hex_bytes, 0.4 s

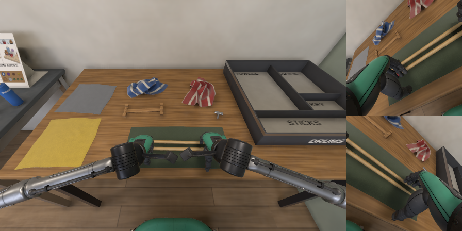R 117 472 237, 0 100 0, 0 0 100, 90, tips 15 -6 124, 21 98 125, 4 100 125, -12 100 122, -28 99 105. L -90 487 237, 0 100 0, 0 0 -100, 32, tips 15 -23 124, 21 -71 125, 4 -70 126, -13 -71 122, -28 -73 109. Base. Head 0 43. Camera 535, 0 74 67, 100 0 0

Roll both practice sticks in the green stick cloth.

7BD80F8968008008007288028C28057FE74E80680174780080174580180D77E8297C17E4857800800800A9E800800800800800800800800800800800800800800800800800800800800
